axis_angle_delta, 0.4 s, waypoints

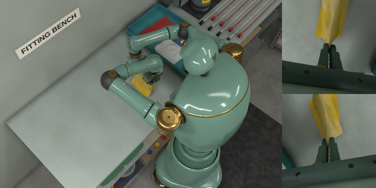R 529 -9 879, -16 2 -99, 12 99 0, 5. L 410 5 881, 8 -1 -100, -12 -99 0, 5. Base. Camera -161 704 2330, 34 -36 -87, -72 -69 1

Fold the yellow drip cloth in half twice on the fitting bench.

right position: 0.5 -0.8 3.0; rotation: 0.00 0.04 -1.00 6.0; gripper: 0.7
left position: 0.8 0.8 3.2; rotation: -0.03 -0.03 -1.00 6.2; gripper: 0.7
base: 0.0 0.0 0.0
